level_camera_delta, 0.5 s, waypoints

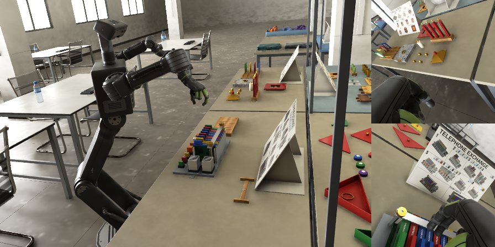R 22 503 1580, 1 100 0, 85 -1 -53, 44, tips 14 17 124, 24 76 125, 6 76 125, -10 40 66, -22 39 60. L -152 420 2116, 0 100 -1, -86 0 -52, 35, tips 15 -12 124, 15 -81 126, 6 -43 74, -10 -41 66, -22 -39 59. Base. Camera 756, -4 36 93, 100 10 0

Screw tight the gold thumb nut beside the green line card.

done
